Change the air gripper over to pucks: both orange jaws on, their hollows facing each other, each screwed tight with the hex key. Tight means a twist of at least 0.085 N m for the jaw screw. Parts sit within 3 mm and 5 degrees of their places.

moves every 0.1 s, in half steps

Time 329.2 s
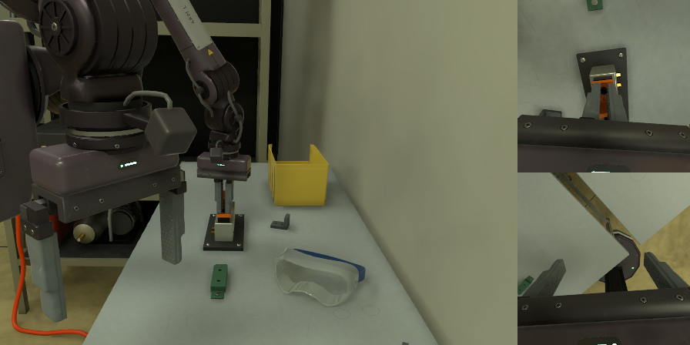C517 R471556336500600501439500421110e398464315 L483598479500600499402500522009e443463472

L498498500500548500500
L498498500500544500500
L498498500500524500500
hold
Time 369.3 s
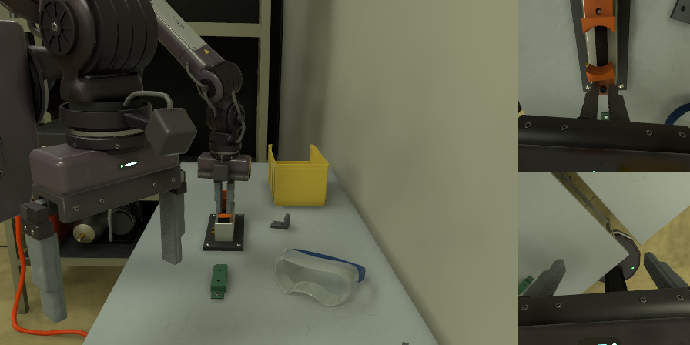C517 R472556336500600501439500421110e398464314 L483598480499600500599501489013e429475488

hold
L498498500500500500497
hold
hold
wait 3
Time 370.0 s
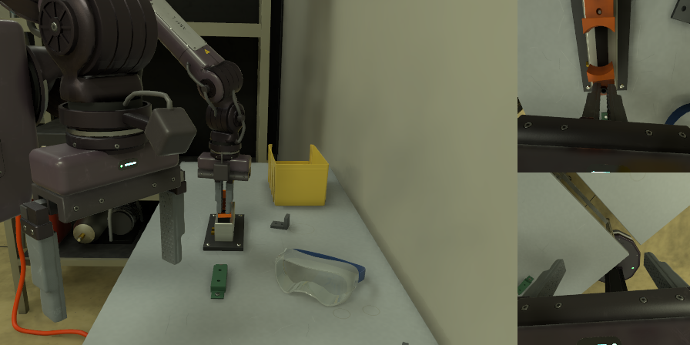C517 R471556336500600501439500421110e398464315 L483598480499600500599501489009e430475488

hold
hold
L498498500
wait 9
L496498500500518500500
L496498500498550498500
L496498500498570498500
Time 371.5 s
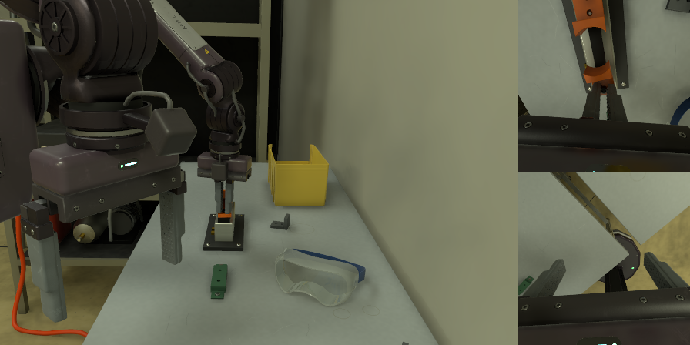C517 R472556336500600501439500421110e398464315 L483598480499600499596501471009e430474487

L496498500500576500500
L496498500500578500500
L496498500500578500500
L496498500500578500500
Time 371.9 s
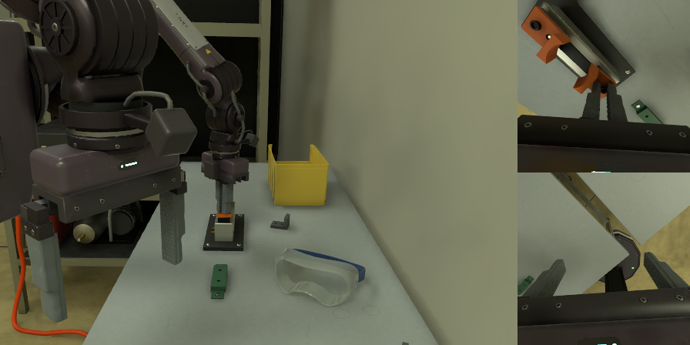C517 R472556336500600501439500421110e398464315 L483598480499600499563501422009e433471483

L496498500498578500500
L498498500498576500500
L498498500498576498500
L498498500500578498500
